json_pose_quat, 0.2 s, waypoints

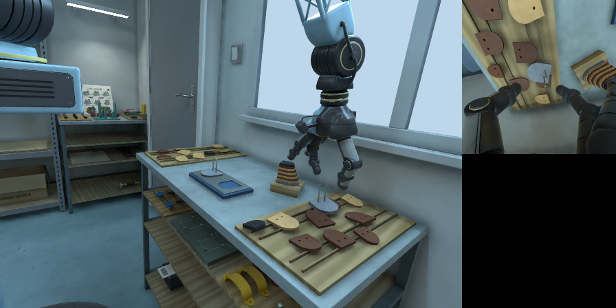R 690 -305 120, 18 -1 -98, 25 97 4, 68, tips 0 -47 176, 30 124 157, 0 45 178, -30 124 157. Base. Camera 134 -631 307, 57 78 -25, 81 -58 7
{"arm": {"position": [0.690, -0.305, 0.120], "rotation": [0.088, 0.127, 0.988, 0.007], "gripper": 0.068, "thumb": [0.000, -0.047, 0.176], "index": [0.030, 0.124, 0.157], "middle": [0.000, 0.045, 0.178], "ring": [-0.030, 0.124, 0.157]}, "base": [0.000, 0.000, 0.000]}

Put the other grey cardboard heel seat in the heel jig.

{"arm": {"position": [0.691, -0.304, 0.113], "rotation": [0.065, 0.126, 0.990, 0.013], "gripper": 0.070, "ring": [-0.030, 0.125, 0.157]}}
